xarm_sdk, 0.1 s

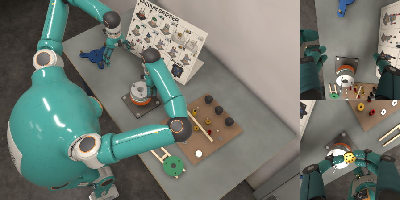R 420 -60 173, 0 0 -100, -47 -88 0, 20, tips 0 -21 129, 12 14 130, -12 18 131. L 379 193 174, 1 0 -100, 98 17 1, 116, tips 0 67 145, 12 -66 147, -12 -66 146. Base. Camera 63 -672 1284, 25 44 -86, 87 -50 0
right.set_servo_cartesian([419.8, -59.8, 172.7, 179.9, -0.4, -28.0])
right.set_gripper_position(136)
right.move_thumb(0.0, -21.3, 129.5)
right.move_index(11.5, 14.3, 130.1)
right.move_middle(-11.5, 17.8, 130.5)
left.set_servo_cartesian([379.0, 193.2, 174.4, 179.4, 0.1, 100.0])
left.set_gripper_position(780)
left.move_thumb(0.0, 67.0, 145.4)
left.move_index(11.5, -65.8, 147.1)
left.move_middle(-11.5, -65.7, 146.4)
base.move(0.0, 0.0, 0.0)

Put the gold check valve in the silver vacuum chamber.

right.set_servo_cartesian([410.2, -26.5, 166.6, 179.7, 0.0, -28.0])
right.set_gripper_position(37)
right.move_thumb(0.0, -18.3, 129.5)
right.move_index(11.5, 12.8, 129.4)
right.move_middle(-11.5, 13.8, 128.5)
left.set_servo_cartesian([378.4, 193.6, 171.3, 179.8, 0.0, 100.0])
left.move_thumb(0.0, 66.9, 145.4)
left.move_index(11.5, -66.2, 147.0)
left.move_middle(-11.5, -65.6, 147.0)
base.move(-0.1, 0.1, 0.0)
